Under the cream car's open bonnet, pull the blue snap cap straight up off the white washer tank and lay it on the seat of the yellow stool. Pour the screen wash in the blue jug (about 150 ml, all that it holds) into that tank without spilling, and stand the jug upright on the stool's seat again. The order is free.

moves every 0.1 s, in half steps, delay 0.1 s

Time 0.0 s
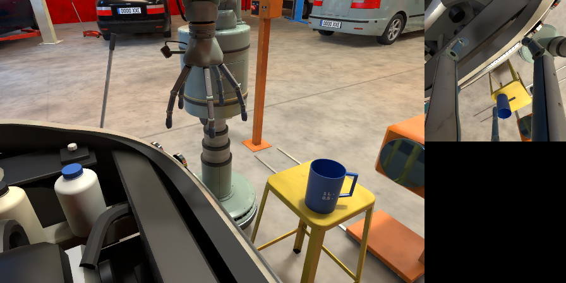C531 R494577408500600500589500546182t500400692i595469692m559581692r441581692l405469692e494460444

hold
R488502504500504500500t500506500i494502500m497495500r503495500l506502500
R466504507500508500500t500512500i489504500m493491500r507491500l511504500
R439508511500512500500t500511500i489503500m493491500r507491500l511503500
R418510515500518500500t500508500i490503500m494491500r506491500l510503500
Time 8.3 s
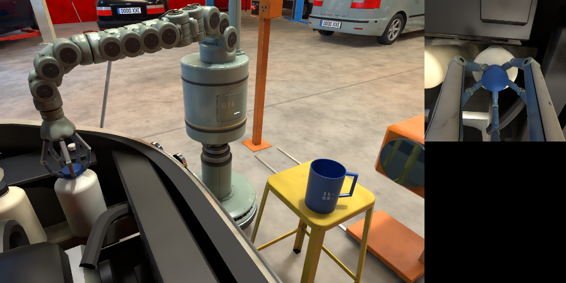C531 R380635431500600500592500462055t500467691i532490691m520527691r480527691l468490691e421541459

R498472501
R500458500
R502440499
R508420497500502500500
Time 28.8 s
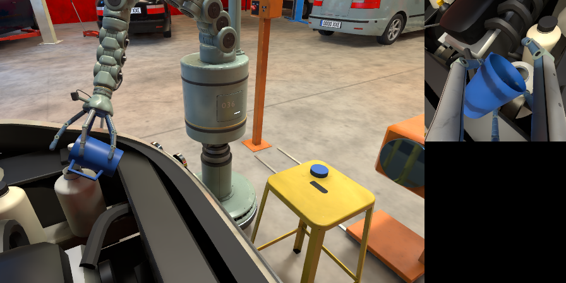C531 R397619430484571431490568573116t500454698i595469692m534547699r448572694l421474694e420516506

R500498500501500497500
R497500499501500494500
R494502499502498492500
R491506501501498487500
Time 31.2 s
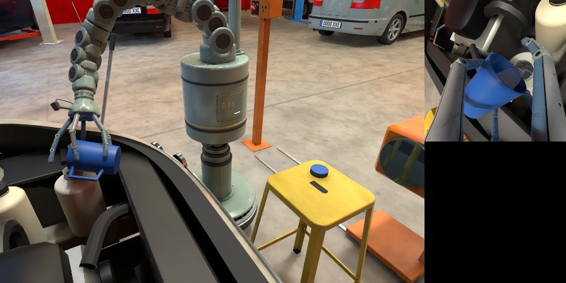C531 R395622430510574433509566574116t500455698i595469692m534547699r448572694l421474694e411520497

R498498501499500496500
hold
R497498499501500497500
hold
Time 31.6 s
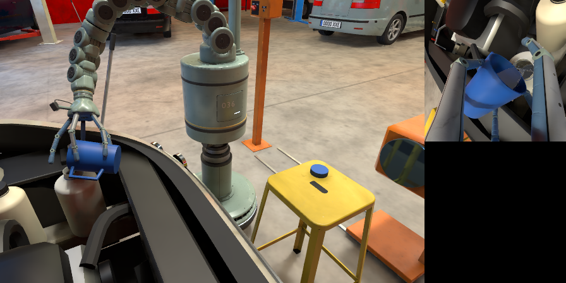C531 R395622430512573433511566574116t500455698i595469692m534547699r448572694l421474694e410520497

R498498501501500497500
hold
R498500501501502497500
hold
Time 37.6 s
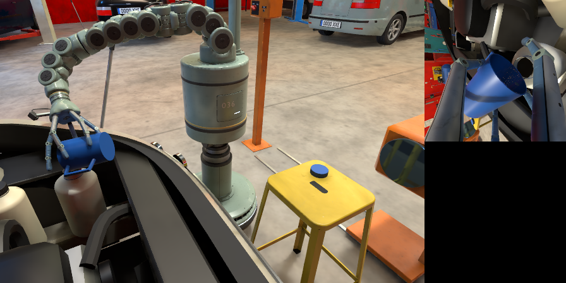C531 R390619429540564434536555575115t500455698i595469692m534547699r448571694l420474694e398542503

hold
hold
hold
hold
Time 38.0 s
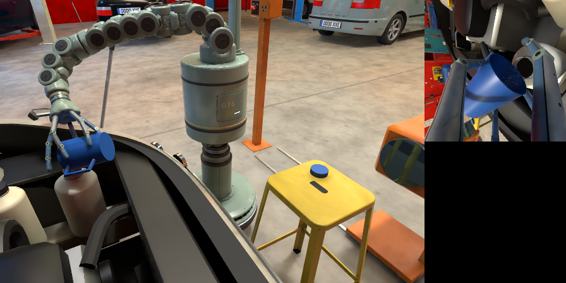C531 R390619429540564434536555575115t500455698i595469692m534547699r448571694l420474694e398542503

hold
hold
hold
hold
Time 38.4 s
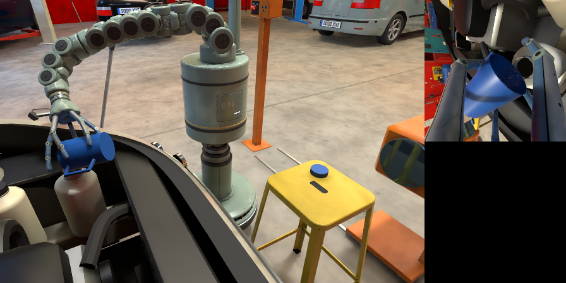C531 R390619429540564434536555575115t500455698i595469692m534547699r448571694l420474694e398542503

hold
R504500499500498507500
R510500498500498517500
R518496497498496526500
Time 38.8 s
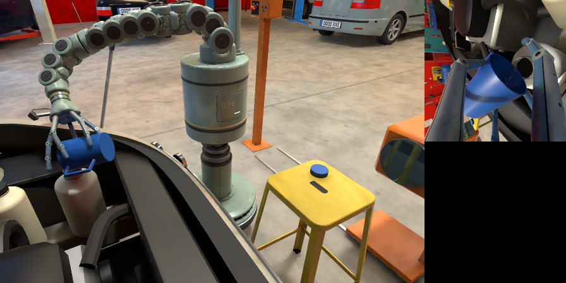C531 R390619429539564434535556575115t500455698i595469692m534547699r448571694l420474694e398541503

R522496500498494533500
R522492504498490536500
R524486510498486536500
R521478517496480532500
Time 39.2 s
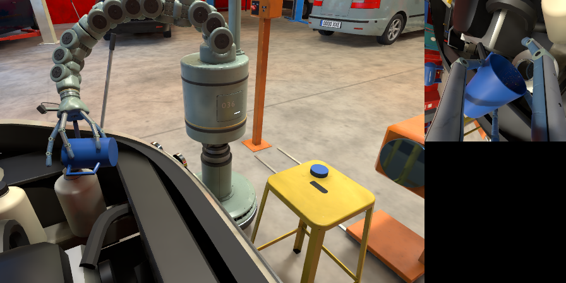C531 R393619429526570433518564574115t500455698i595469692m534547699r448571694l420474694e404526500

R519470521496476529500
R518464522495472528500
R516464520493472529500
R518464519492472527500
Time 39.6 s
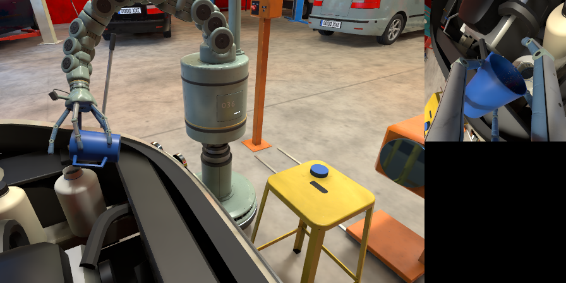C531 R397613433519572434491568572115t500456698i595469692m534547699r448571694l420474694e410514501

R521462517493470525500
R531466510493468525500e524466496
R539466504492468523500e530466491
R554470494490468521500
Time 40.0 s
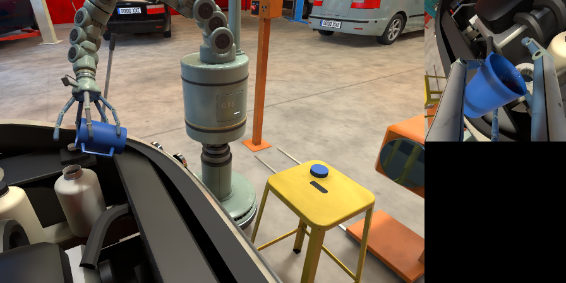C531 R402606437518572433463568564115t500456698i595469692m534547699r448571694l420474694e414506503

R570472481488468518500
R585474465488468514500
R597482457489468508500
R599484450489468505500
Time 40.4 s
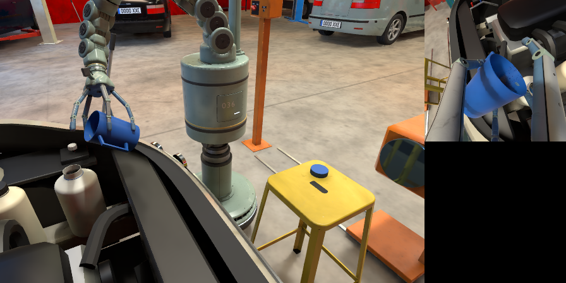C531 R417600434522570432441565548115t500456698i595469692m534547699r448571694l420474694e422500500

R599484450489468505500
R599486450491470504500e538494447
R599486450489470505500
R601486449489470505500
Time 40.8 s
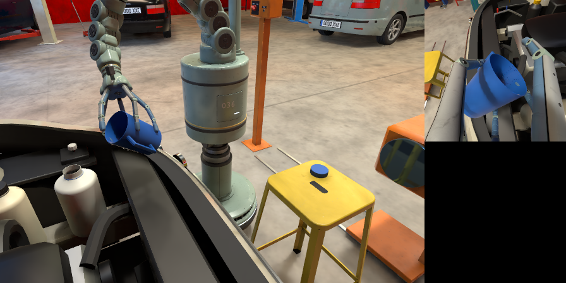C531 R439597424534566433430565528115t500456698i595469692m534547699r448571694l420474694e429497491

R602486451489470505500
R603486452489470505500
R603488455489472505500
R605490459487474506500e552500449
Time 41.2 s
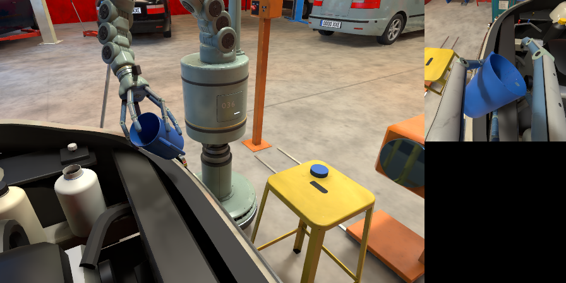C531 R461594413545563436422563507115t500456698i595469692m534547699r448571694l420474694e438496480

R605492461487474506500
R605494466486474505500
R608496469486476505500
R611498477486478505500
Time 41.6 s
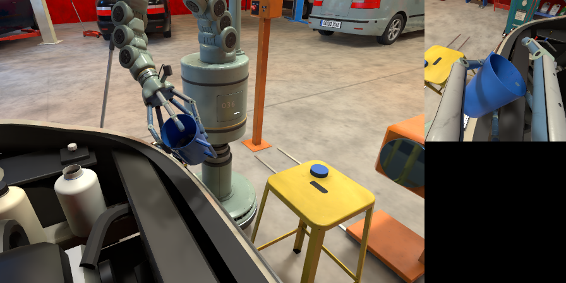C531 R484592405554559440420559487115t500456698i595469692m534547699r448571694l420474694e449497470

R611500481485478503500e549512466
R610504487483480504500e549520466
R611508488482482503500
R613510494482484503500
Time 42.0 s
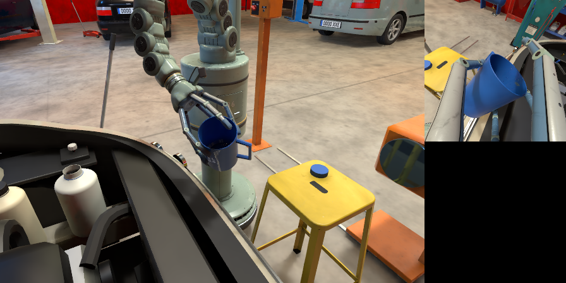C531 R508592401561555443422553468115t500456698i595469692m534547699r448571694l420474694e460499463

R613512502484484501500
R613516509484486501500
R610520511481488501500
R609524517482488498500
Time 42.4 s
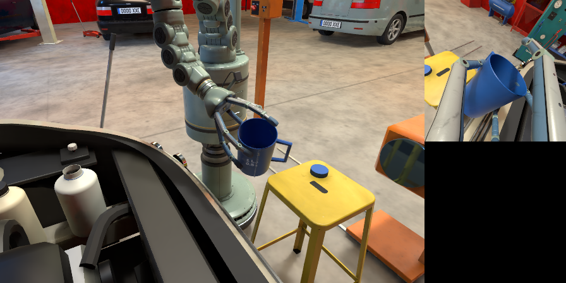C531 R533594401566549443425547453115t500456698i595469692m534547699r448571694l420474694e469506458

R610524521482488498500
R609522520480490499500
R609524520480490499500
R609526520482490498500
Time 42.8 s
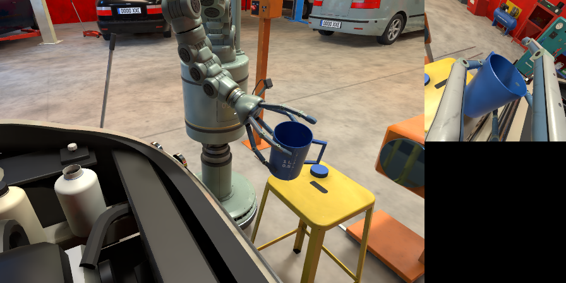C531 R556599405571541442429539441114t500456698i595469692m534547699r448571694l420474694e481518452

R607532521482490498500
R599548519480492499500
R582564513479494498500
R550582509483496497500e587606486
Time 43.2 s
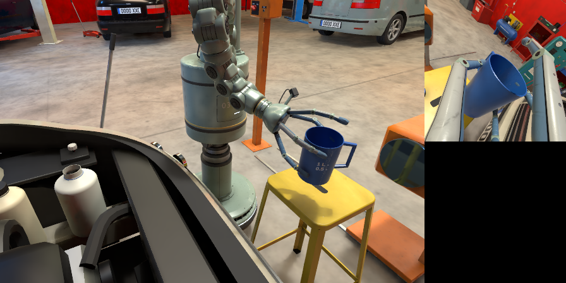C531 R579606409575533442434531432114t500456698i595469692m534547699r448571694l420474694e502532446

R518592502489500498500
R504584502494500499500
R499568498
R498550501
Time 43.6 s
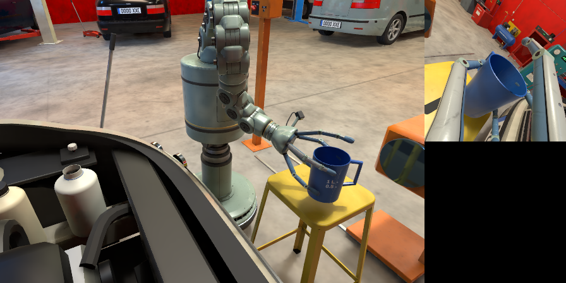C531 R586623409576527441436525428114t500456698i595469692m534547699r448571694l420474694e514553444

R498536501500502500500
R499518498
hold
hold
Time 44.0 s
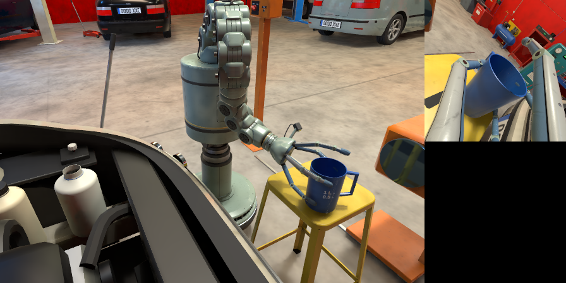C531 R586631409576526441435525428114t500456698i595469692m534547699r448571694l420474694e515562444

hold
hold
hold
hold
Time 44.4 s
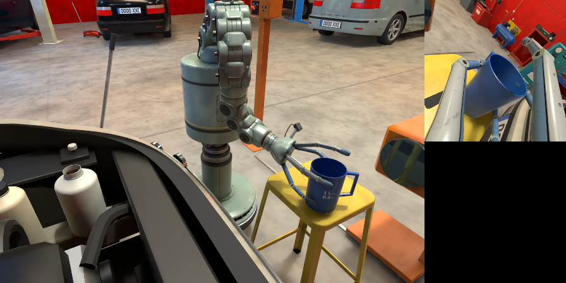C531 R586631409576526440435525428114t500456698i595469692m534547699r448571694l420474694e515561444

hold
hold
hold
R499504503498500501500
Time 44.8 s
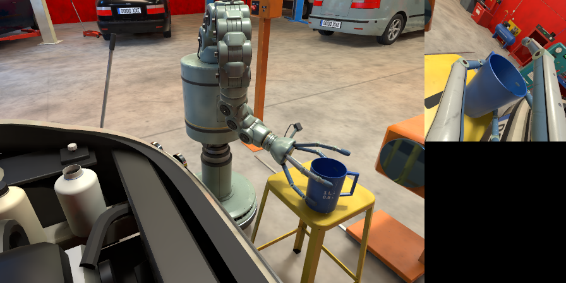C531 R586631409576526440435525428114t500456698i595469692m534547699r448571694l420474694e515561444

R501508504497500502500
R502510503
R501508502
R498510501
